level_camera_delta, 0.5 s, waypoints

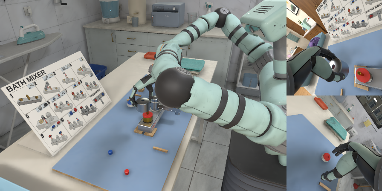R 153 464 1011, 0 100 0, 44 0 90, 64, tips 13 1 105, 20 77 105, 6 78 105. L -14 424 694, 0 100 -1, 94 0 34, 43, tips 13 -11 105, 20 -66 105, 5 -68 105. Base. Camera 587, -1 50 87, 100 3 0

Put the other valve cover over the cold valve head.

R530510545500459499501t500500500i500501500m500501500 L516534538500494500486t500483497i499507499m500508498 B500500501
